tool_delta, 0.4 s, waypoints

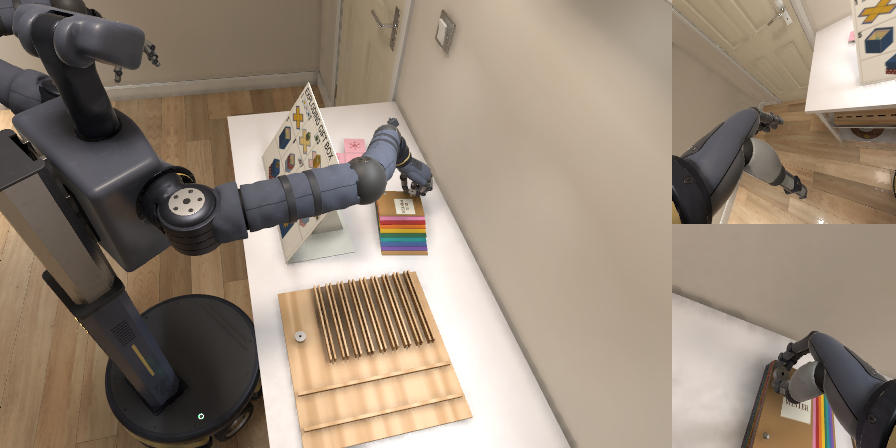R 285 946 902, 0 100 0, 100 0 -9, 17, tips 14 30 124, 24 60 126, 6 64 125, -10 43 56, -22 42 51. L -501 719 1096, 0 100 0, -66 0 -75, 96, tips 15 12 123, 21 -106 124, 4 -106 125, -13 -107 122, -28 -104 102. Base. Camera 1002, 5 78 63, 100 -6 0

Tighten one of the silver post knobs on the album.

R501499501500500503485t503513496i498493497m500492497r500500500l500500500 L500500500 B500500500
